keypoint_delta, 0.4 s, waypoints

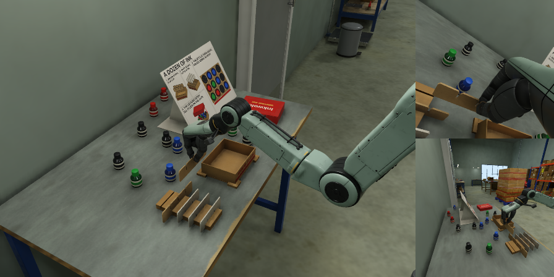R -51 725 968, -9 99 7, -76 -11 64, 0, tips 19 48 149, 22 65 150, 8 54 76, -14 51 67. Base. Camera 842, -1 56 83, 100 1 0

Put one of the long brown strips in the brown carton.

R606514613500500501500500501t501510497i501490497m500500501r500500500 B500500500
